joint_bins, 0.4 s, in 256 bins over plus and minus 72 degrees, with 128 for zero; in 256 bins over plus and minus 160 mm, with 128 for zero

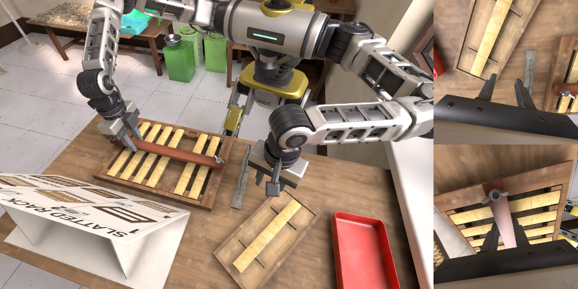R joints -61 147 40 80 -48 63 101, 515 -228 52, -4 16 -99, -97 -23 0, 29. L joints 93 41 -89 95 -87 93 -129, 471 180 78, 0 0 -100, -6 -100 1, 40. Torso joints 285. Base. Camera 754 202 553, -54 -32 -77, -49 87 -2

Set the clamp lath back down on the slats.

128 128 128 128 128 128 128 0 126 129 128 111 126 127 95 93 128 128 128 128
